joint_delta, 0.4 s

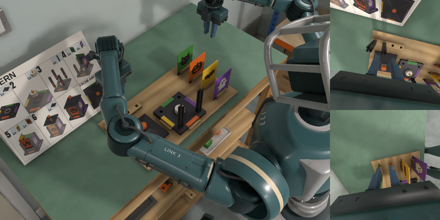R joints 100 41 -91 74 -84 98 -57, 554 -276 191, 0 0 -100, -100 1 0, 22. L joints 99 24 -93 60 -83 95 -144, 589 172 175, -1 -1 -100, -1 -100 1, 30. Torso joints 355. Base. Camera -59 594 1050, 43 -44 -79, -72 -70 -1

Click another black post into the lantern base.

R500500500499500500500500 L489491495469490488476500 B500500500
